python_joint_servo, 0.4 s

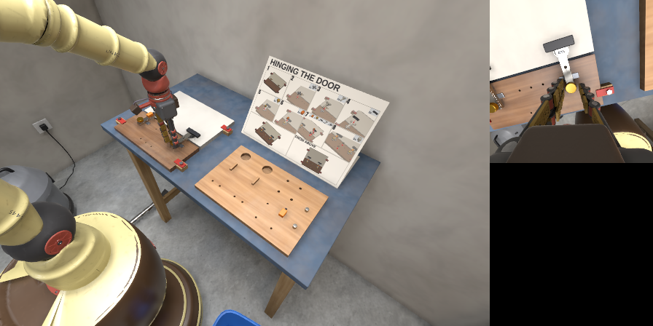R joints -13 -8 29 108 0 51 26, 459 98 41, 0 0 -100, -22 -97 0, 34. Torso joints 58. Base. Camera 127 -486 642, 52 40 -76, 63 -78 2
arm.servo_j([-0.224, -0.136, 0.509, 1.880, -0.004, 0.886, 0.451])
arm.gripper.move(0.034)
torso.move(0.058)
base.move(0.000, 0.000, 0.000)

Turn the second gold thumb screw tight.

arm.servo_j([-0.223, -0.136, 0.509, 1.880, -0.004, 0.884, -0.488])
